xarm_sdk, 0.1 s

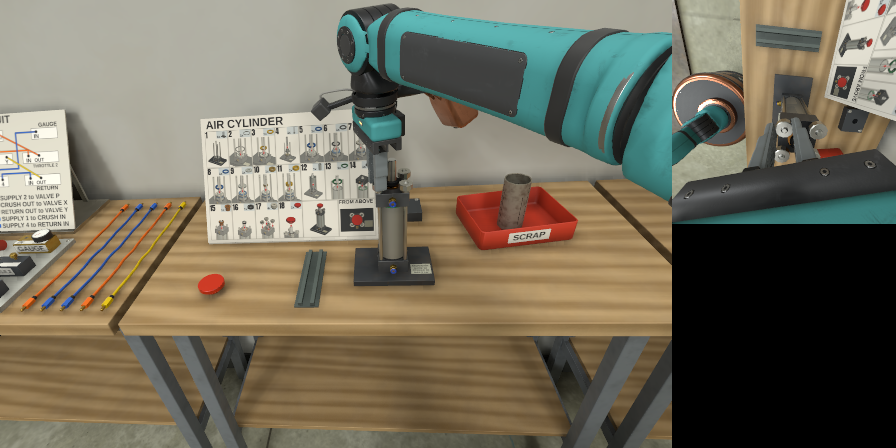R 563 169 225, 0 0 -100, 100 7 0, 22. Base. Camera -18 317 539, 83 -10 -56, -17 -98 -9
arm.set_servo_cartesian([563.5, 169.3, 225.3, 180.0, 0.2, 93.8])
arm.set_gripper_position(172)
base.move(0.0, 0.0, 0.0)

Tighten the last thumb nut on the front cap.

arm.set_servo_cartesian([565.8, 170.0, 225.3, 180.0, 0.2, 68.1])
arm.set_gripper_position(95)
base.move(0.1, 0.1, 0.0)
